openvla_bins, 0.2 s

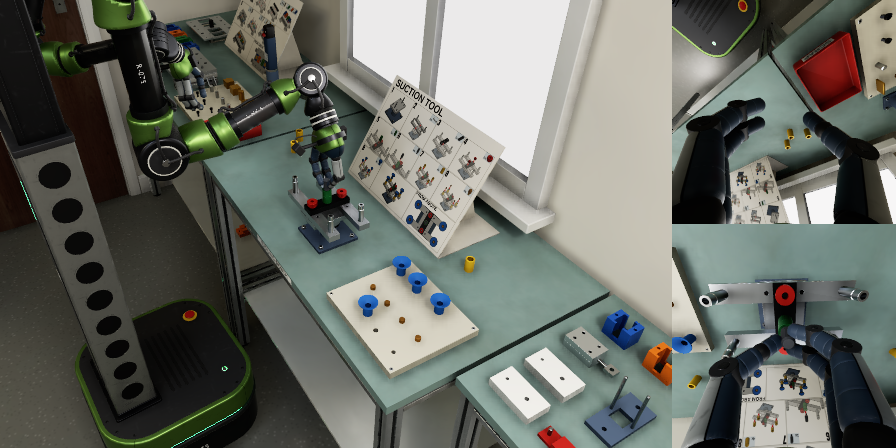R -18 -100 1397, -1 74 67, -56 -56 61, 3, tips 0 -10 144, 12 12 146, -12 9 146. L -379 -346 1667, 25 69 68, 17 -73 67, 42, tips 0 30 145, 12 -29 146, -12 -29 146. Base. Camera 970, -1 -78 -63

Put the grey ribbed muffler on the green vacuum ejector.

128 128 128 128 128 128 13 128 116 132 128 142 134 128 135 130 128 128 128 128 128 128 85 128 128 128 128 128 128 128 128 128 128 128 128
